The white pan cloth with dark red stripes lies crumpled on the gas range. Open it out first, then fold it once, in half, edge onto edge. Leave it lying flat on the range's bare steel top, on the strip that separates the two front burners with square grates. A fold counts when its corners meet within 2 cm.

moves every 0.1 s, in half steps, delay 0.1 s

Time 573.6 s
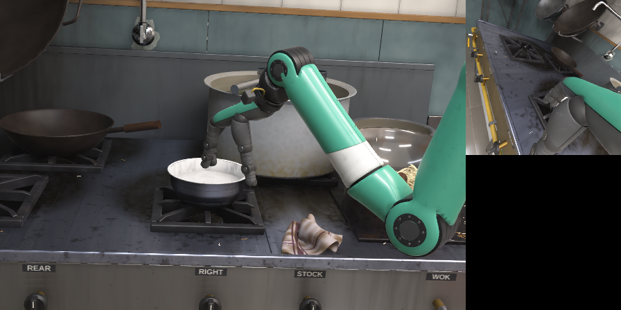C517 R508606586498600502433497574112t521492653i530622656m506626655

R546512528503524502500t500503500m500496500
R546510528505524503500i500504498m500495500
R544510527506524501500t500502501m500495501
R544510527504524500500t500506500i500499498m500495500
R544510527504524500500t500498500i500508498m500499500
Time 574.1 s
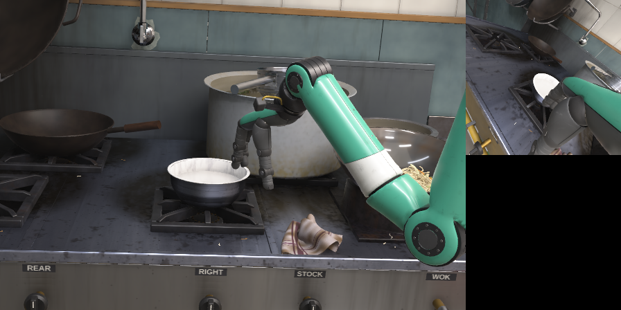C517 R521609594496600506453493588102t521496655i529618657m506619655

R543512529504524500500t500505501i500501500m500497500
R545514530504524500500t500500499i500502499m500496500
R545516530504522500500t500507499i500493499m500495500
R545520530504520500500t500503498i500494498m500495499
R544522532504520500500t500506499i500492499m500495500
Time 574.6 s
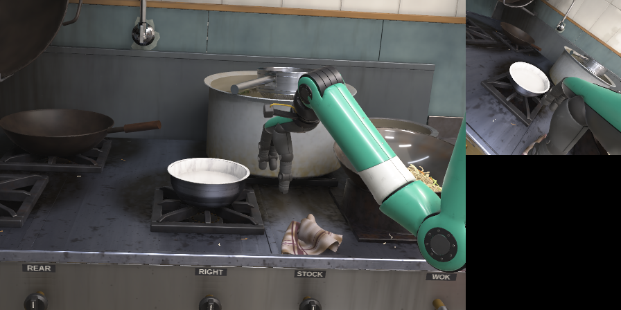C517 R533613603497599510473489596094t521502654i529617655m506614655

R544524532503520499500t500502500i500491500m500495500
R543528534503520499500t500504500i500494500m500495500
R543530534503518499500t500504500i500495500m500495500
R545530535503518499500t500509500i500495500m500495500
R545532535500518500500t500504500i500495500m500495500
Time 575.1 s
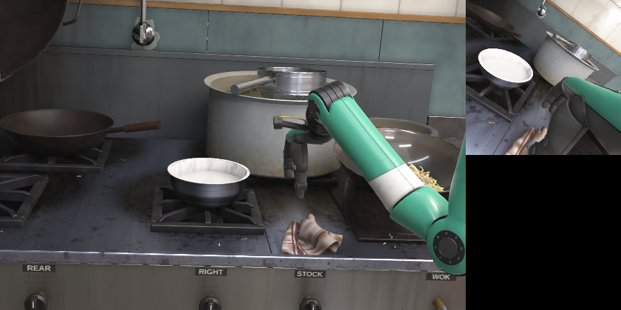C517 R546621612499599513492487599078t522508653i529607655m506606654

R545532535501518498500t500503500i500495500m500495500
R545532535503518499500t500503500i500495500m500495500
R543532534503518499500i500495500m500495500
R542532535503518499500t500504500i500495500m500496500
R531522527503514499500t500504500
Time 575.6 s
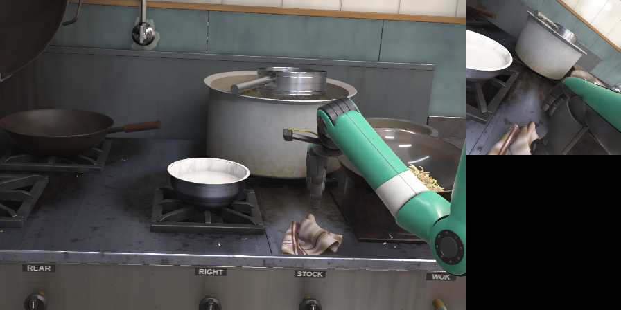C517 R559630622501599513509487599064t522514654i529598655m506598654

R515510511t500504500
Rt500500499
Rt500505500i500496500m500498500
Rt500502500i501499500m500499500
R495500497501508503500t500503500i500498500m500499500
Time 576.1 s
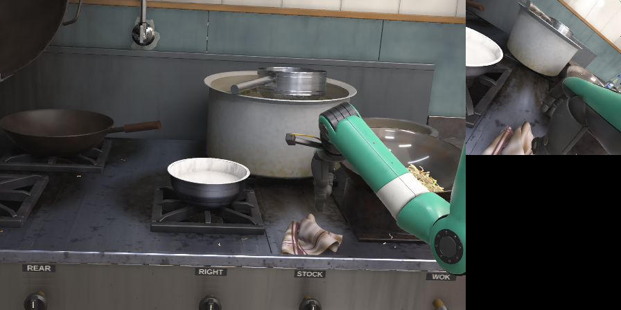C517 R562632624502599514513486598056t522519653i529594655m506595654

R488502493500522509500t499500500
R484502488499532511500t500501500
R482502487500534512500t500505500i500496500m500498500
R481502489502532513500t500501500i500499500m499500500
R482504487501532510500t500506499i500496499m500498499
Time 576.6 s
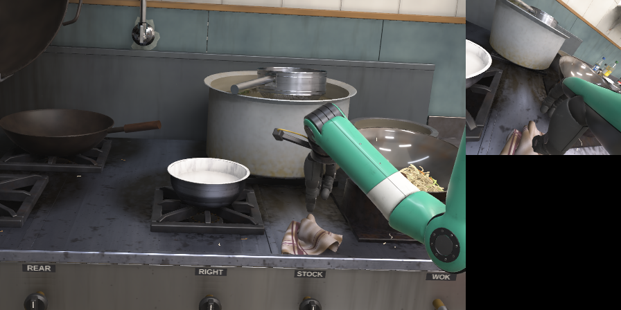C517 R558633622496599515538488592050t522523653i529592655m506594654

R482504487501532510500t500501500i500501500m500498500
R481502489503532511500t500503500i500497500m500499500
R482502487505532512500t500500501i500500501m500499501
R482504487506530510500t500503500i500498500m500499500
R482504487504530509500t500509499i500495499m500497500
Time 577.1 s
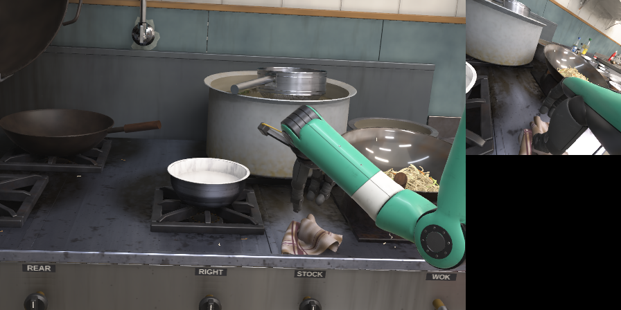C517 R552633618490597521566490575046t522525653i529590655m506593655

R480504486504532509500t500502500i500498500m500499500
R482506487506532510500t500503500i500497500m500498500
R482510487506532510500t500497500i500501500m500499500
R483514486505532507500t500499500
R485518487503532506500
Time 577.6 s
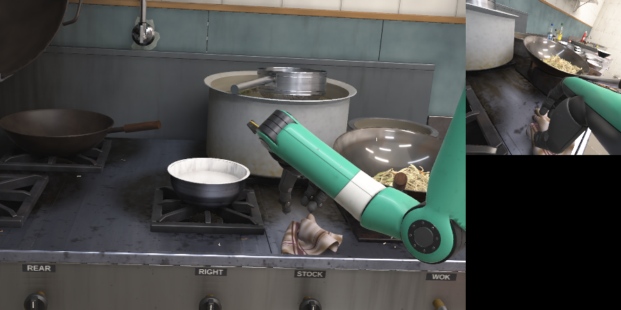C517 R547636615489595530586494550039t522529653i529586654m506590654

R485522489503532506500t500501500i501500500
R488526489503530506500t500505500i500497500m500499500
R490526490502526505500t500501500i500501500m500499500
R492528493499522502500t500504500i500498500m500498500
R495530497496518500500t500497500i500501500m500498500
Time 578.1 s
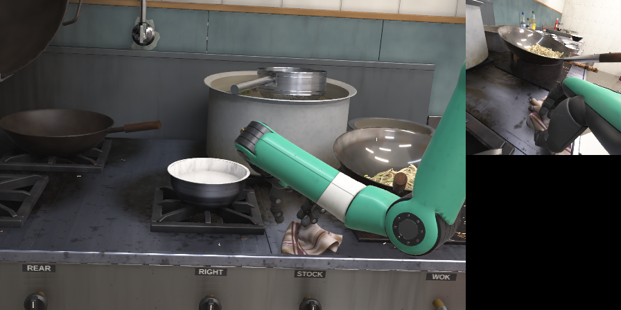C517 R544642612493593536597498524036t522531653i530586654m506589654

R497532498494514499500
R497532501494510499500
R499532502494508499500
R500524500495506497500
hold
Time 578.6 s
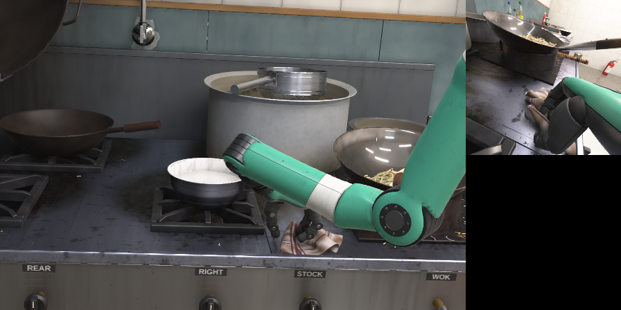C517 R543651612499595532599497512038t521529653i530587654m506587654

hold
hold
Rt500502500i500499500m500498500
Rt500504500i500496500m500495500
hold
Rt499504500i500496500m500495500
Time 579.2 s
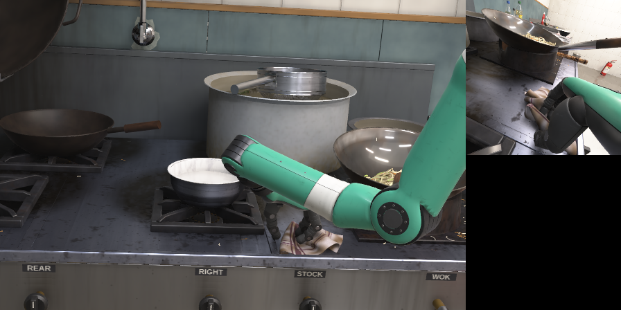C517 R543652612500595531599497512033t522531653i530584654m506584654

Rt499503500i500496500m500495500
Rt500503500m500495500
Rt500503500i500496500m500495500
Rt500504500i500496500m500495500
Rt500504500i500496500m500495500
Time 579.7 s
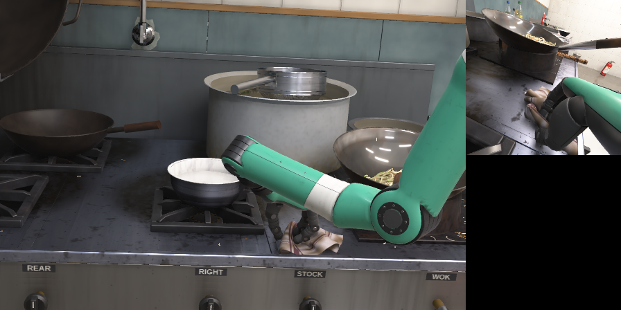C517 R543652612500595531599496512021t521536653i530579654m506576654

Rt500504500i500496500m500495500
Rt500504500i500496500m500495500
Rt500504500i500496500m500495500
Rt500504500i500496500m500495500
Rt500504500i500496500m500495500
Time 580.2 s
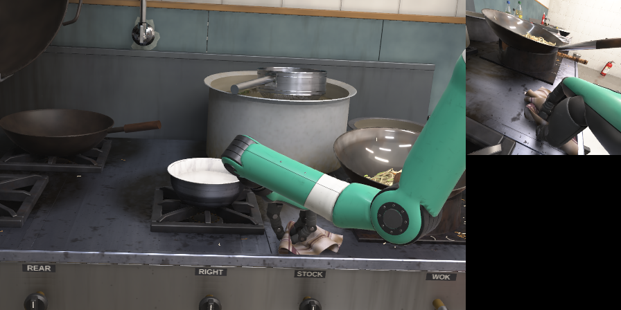C517 R543652612500595531599496512008t522542653i530572654m506569654

Rt500504500i500496500m500495500
Rt500504500i500495500m500495500
R500502500t500504500i500495500m500496500
Rt500504500i500495500
Rt500505500i500494500
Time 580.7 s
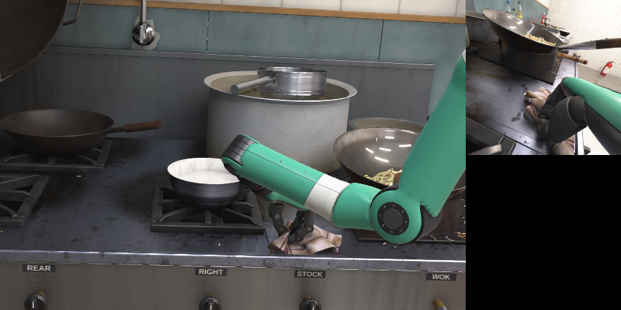C517 R543652612500595531599496512000t522547654i530567655m506562654

Rt500507499i500494499
R500502500t500505499i500496499
Rt500506498i500495498m500498499
Rt500507498i500495498
hold
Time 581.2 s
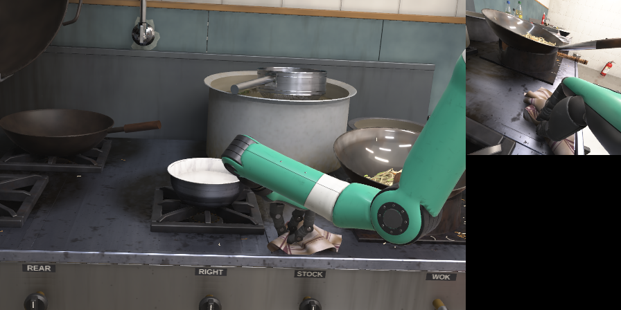C517 R543652612500595531599496512000t521545655i530563655m506561654

Rm500499500
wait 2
R502476501501486498500
R502452501500470496500
R502442501500466496500
R503442502503466495500
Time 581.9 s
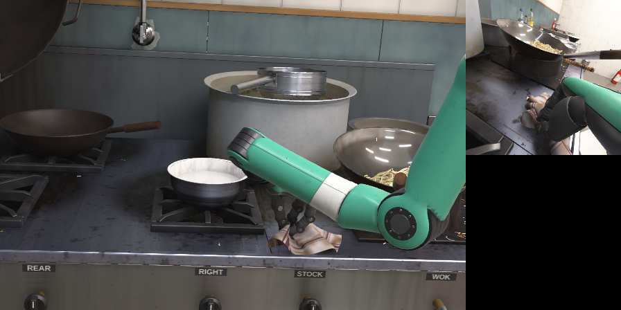C517 R544645612497595531596495526000t521545655i530562655m506560654

R503442502503466495500
R504444500499468493500
R505444498500468491500
R506444497499468490500
R506446497497468489500
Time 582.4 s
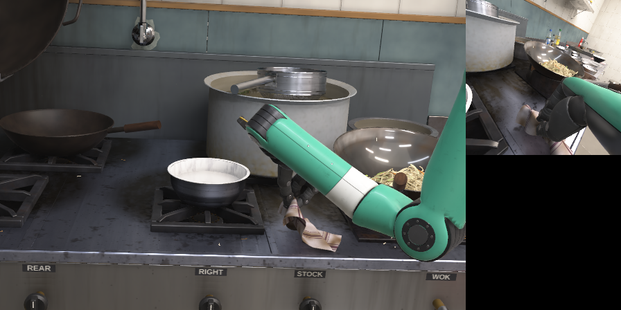C517 R545629612494595529582488555000t521545655i530562655m506560654

R507446495498468487500
R508444493498468487500
R508446493498468487500
R508448493500468488500
R507448492500468488500
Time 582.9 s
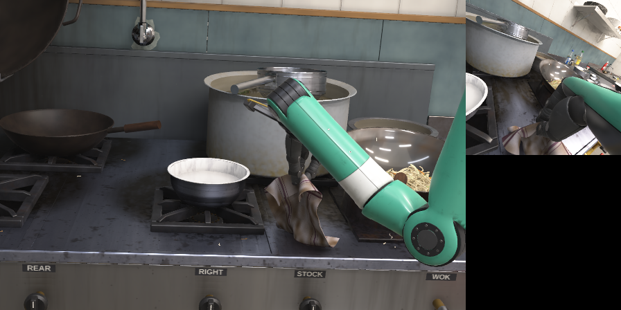C517 R547614610497597525559482578000t521545655i530562655m506560654

R508450491500468488500
R509452489500468488500
R511454485500468491500
R513454485499468493500
R512456484499466493500
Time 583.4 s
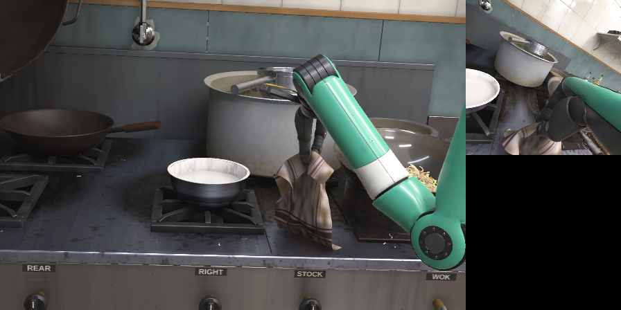C517 R550600607499597524530477593000t521545655i530562655m506560654

R511458481497466494500
R514460480497466494500
R514460480498466495500
R514462480498466495500
R513464482496470495500
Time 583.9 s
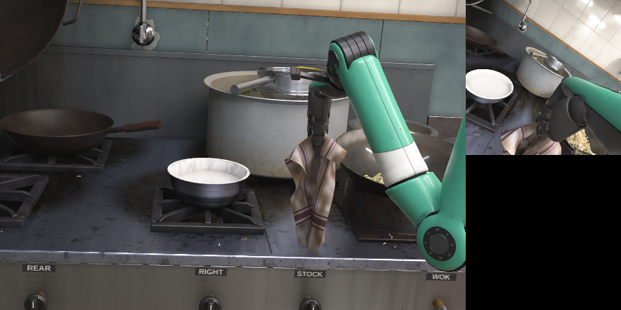C517 R553588601497597522496478597000t521545655i530562655m506560654

R506478490498482496500
R502494497
hold
hold
hold
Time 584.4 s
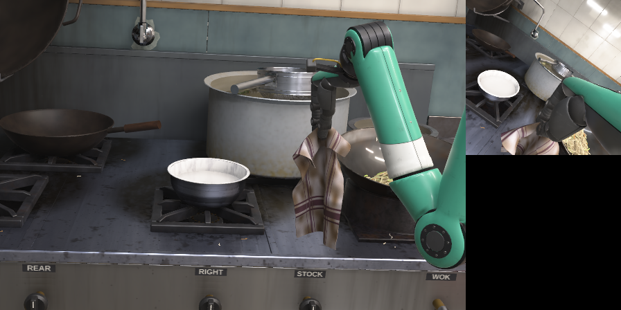C517 R554585599497598521484479597000t521545655i530562655m506560654

hold
hold
hold
hold
hold
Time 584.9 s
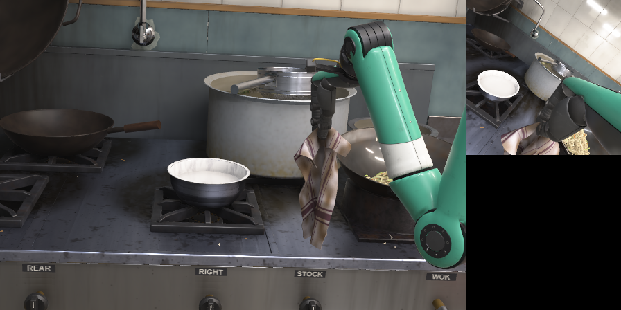C517 R554585599497598521484479597000t521545655i530562655m506560654

hold
hold
R500498500
hold
hold
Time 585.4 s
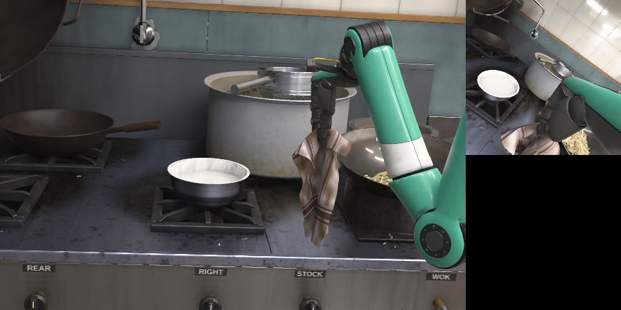C517 R554584599497598521485479597000t521545655i530562655m506560654

hold
hold
hold
hold
hold
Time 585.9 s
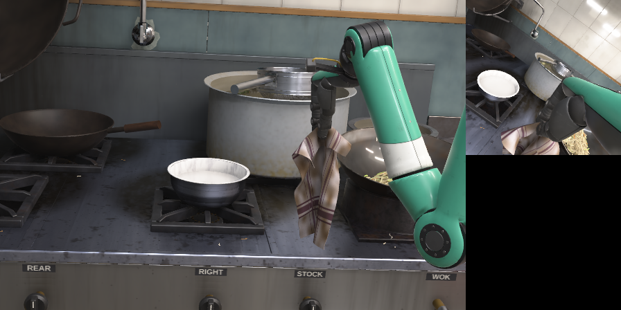C517 R554584599497598521485479597000t521545655i530562655m506560654

hold
hold
hold
hold
hold
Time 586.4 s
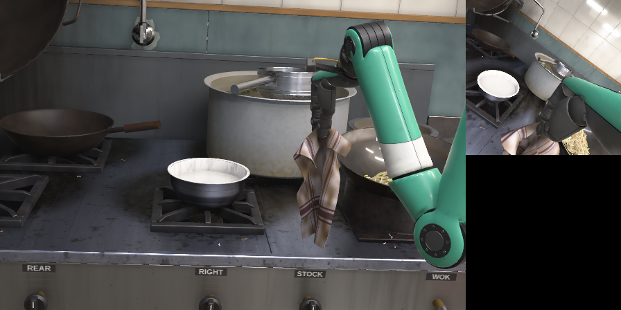C517 R554584599497598521485479597000t521545655i530562655m506560654

hold
hold
hold
hold
hold
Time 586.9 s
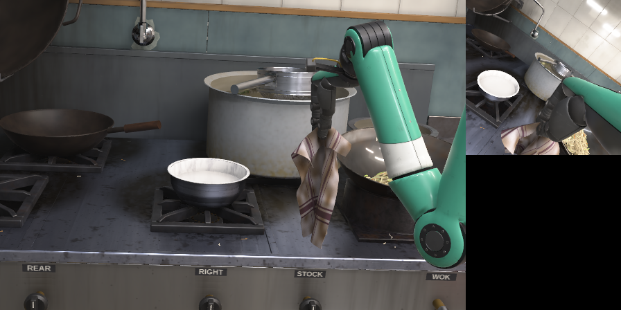C517 R554584599497598521485479597000t521545655i530562655m506560654

hold
hold
hold
hold
hold
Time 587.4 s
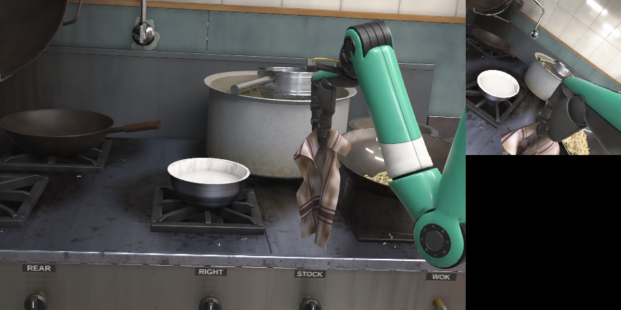C517 R554584599497598521485479597000t521545655i530562655m506560654

hold
hold
hold
R496504502496486502500
R493506505494472503500
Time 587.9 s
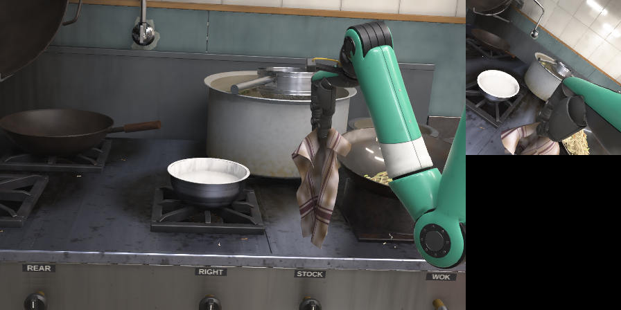C517 R554585599497598520483480596000t521545655i530562655m506560654

R494504503495468504500
R496502500496468502500
R497502498496468502500
R495502497495470504500
R497502494494470503500
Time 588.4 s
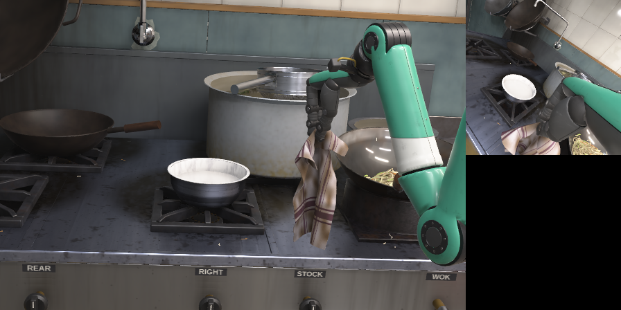C517 R552586599489598513455483588000t521545655i530562655m506560654

R498502492495468502500
R500502488496468502500
R502504485496470502500
R503504483495468502500
R502502485496470500500
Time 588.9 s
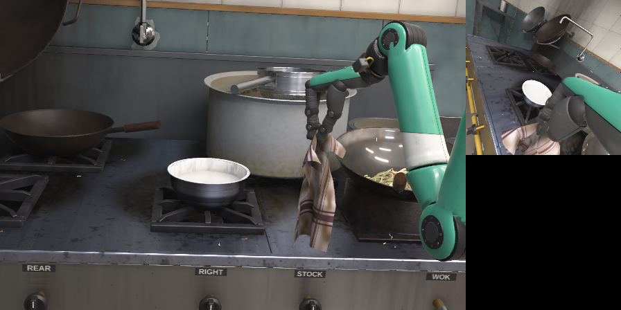C517 R552587595484599505431485571000t521545655i530562655m506560654

R501500489497482501500
hold
R500500500
hold
hold
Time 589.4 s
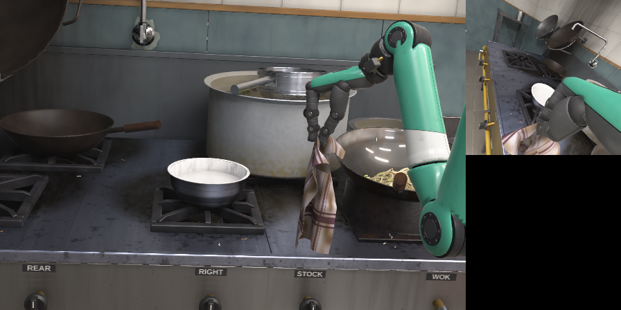C517 R552587593484599502423486563000t521545655i530562655m506560654

hold
hold
hold
hold
hold
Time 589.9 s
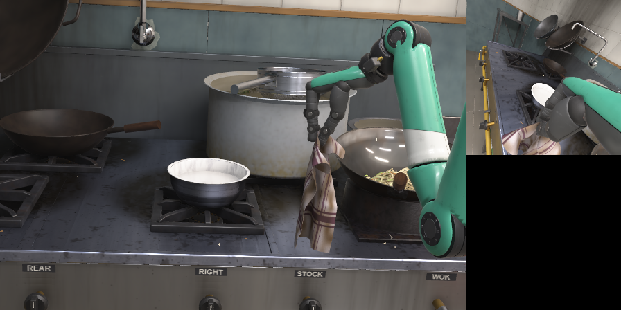C517 R552587593484599502423486563000t521545655i530562655m506560654

R502516505503500499500
R502534513
R501538519504504500500
R500536525505506498500
R498532531505508498500
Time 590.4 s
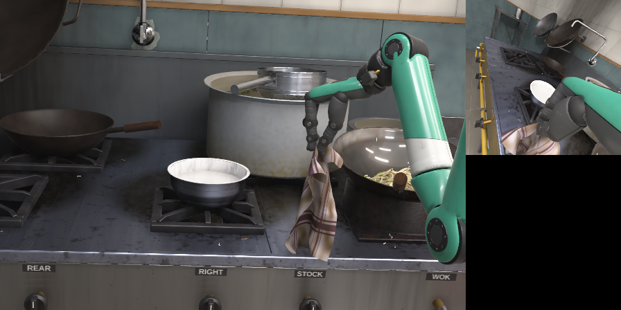C517 R552594597484599505425485564000t520545655i530562655m506560654

R498532536505512498500
R498532536508514498500
R497532537508514498500
R497532537506514497500
R497534537506516494500
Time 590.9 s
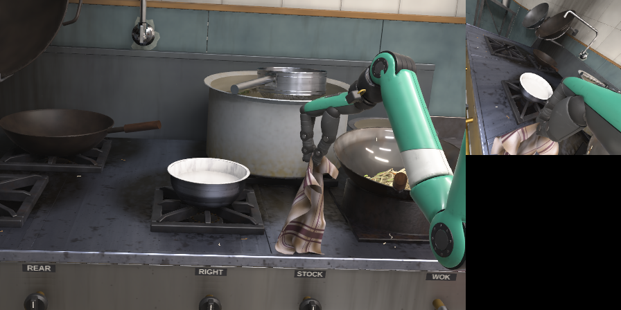C517 R552603607488599511432483571000t520545655i530562655m506560654

R496536535507516495500
R496536535507518495500
R498536536506520494500
R497538537506520494500
R495538536506518494500
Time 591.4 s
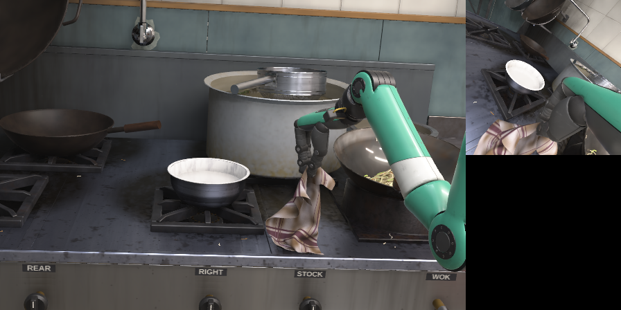C517 R551614618496599517444484581000t520545655i530562655m506560654

R495534534506518494500
R497520521505512496500
R499506506
hold
hold
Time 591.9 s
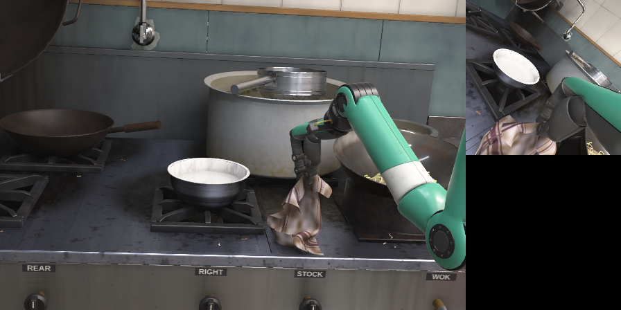C517 R551620624501598520452483586000t520545655i530562655m506560654

hold
hold
hold
hold
hold
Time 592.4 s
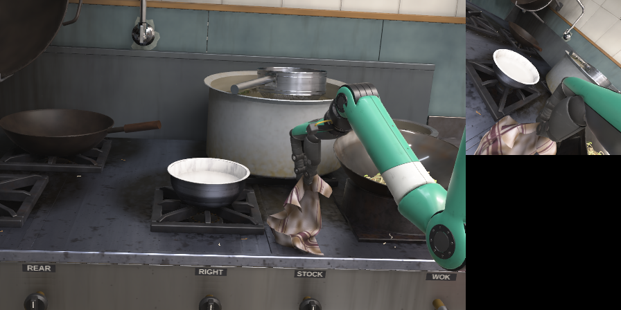C517 R551619624501598520452483586000t520545655i530562655m506560654

hold
R499514522501510498500
R496530544502522497500
R494536552503524495500
R497534551503524495500
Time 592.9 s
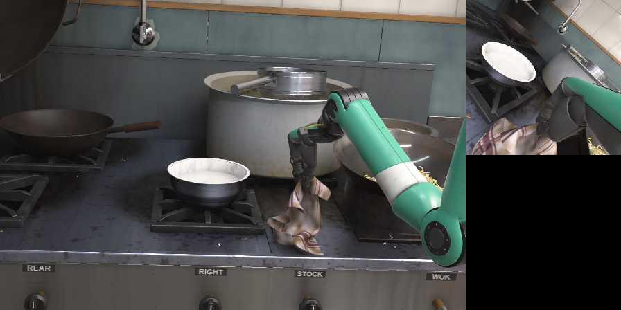C517 R551624630505598520461483590000t520545655i530562655m506560654

R497532551503524495500
R496534548503524495500
R495536545500522496500
R496536544500520496500
R498536540500520496500
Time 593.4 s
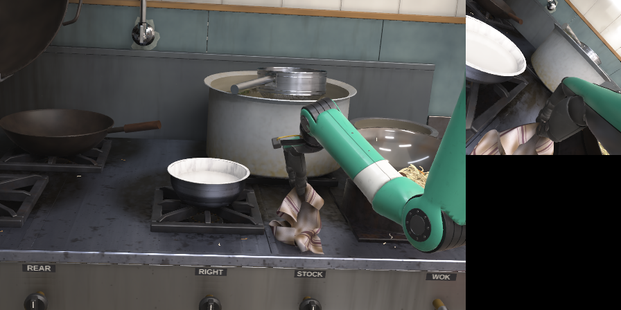C517 R550634643514597518481484597000t520545655i530562655m506560654

R497536537499518497500
R497536537499518497500
R499538538499518497500
R499538538499516497500
R499534534499516497500
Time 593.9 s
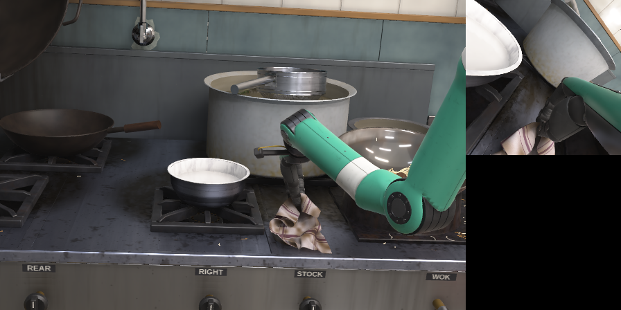C517 R550645654520597514498487599000t520545655i530562655m506560654

R498520520
hold
hold
hold
hold
hold
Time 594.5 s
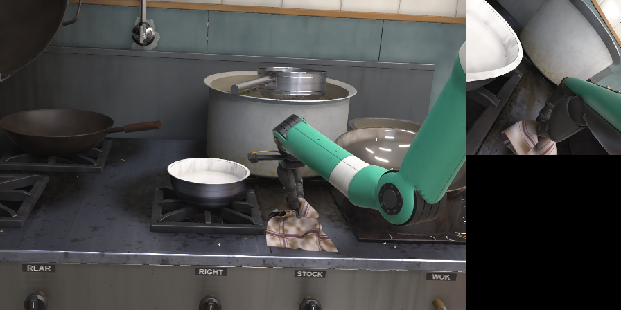C517 R550648658521597512503487599000t520545655i530562655m506560654

R502502501
R501502503t501508498i499500500m500501500
R499502502500502500500t501502498i500506500m500508500
R499502502t501505498i500504500m500505500
R501504503t501499499i500508499m500509500
Rt501499500i500505499m500504500
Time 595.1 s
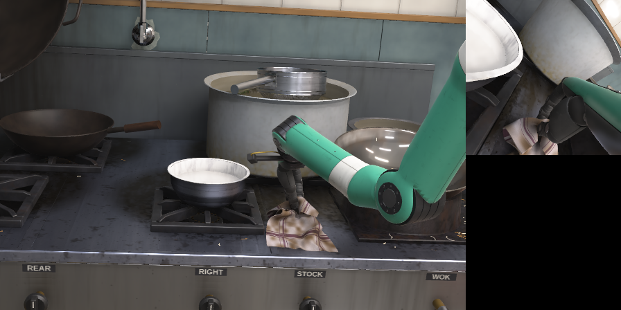C517 R550649658522597512504487599000t521548653i530567655m506566654

R500502500t501493500i500510499m500508500
R499502502t500491500i500509500m500509500
Ri500506501m500507500
R500498500t500496500
hold
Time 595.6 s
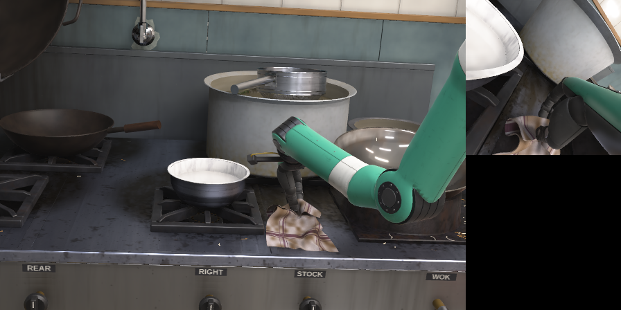C517 R550650658522597512504487599019t521538653i530578655m506578654

R501494498
R499478493
R498458487
R498450483
R500452475499502502500
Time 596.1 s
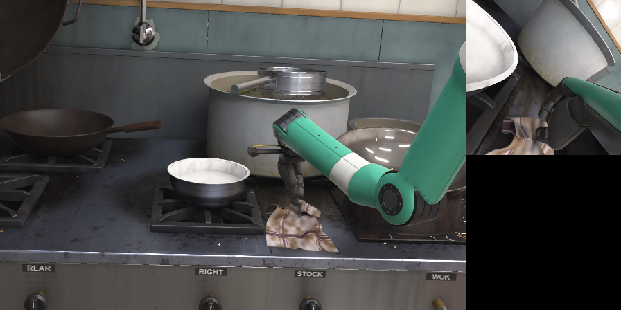C517 R550643656521597513504486599020t521538653i530578655m506578654

R502456460500508504500
R502456444501512507500
R502456432501514507500
R502460435499514506500
R502476460498510503500
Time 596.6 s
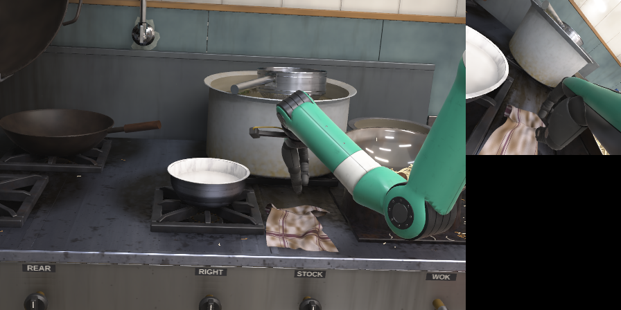C517 R550630642516598512514486598020t521538653i530578655m506578654

hold
hold
hold
hold
Rt500494502i499508502m500496497
Rt499479503i497524503m501483483
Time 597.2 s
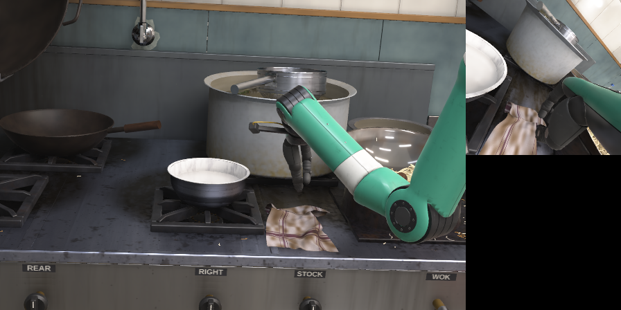C517 R550628639516598511517486598020t521538653i530578655m506578654

Rt500462501i495536501m502478462
Rt501459498i493540496m502484451
Rt501470496i495528495
Rt500484496m501499483
Rt500493498m500498492
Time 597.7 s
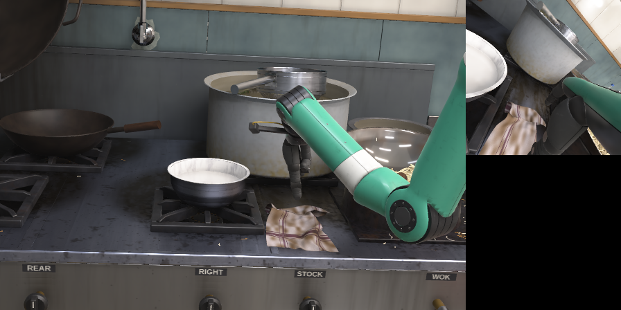C517 R550628639516598511517487598077t521493654i523626654m508555602

Rm500500494
hold
Rm500501498
R501500498500502500500t500503501i499498501
R504504493500512504500
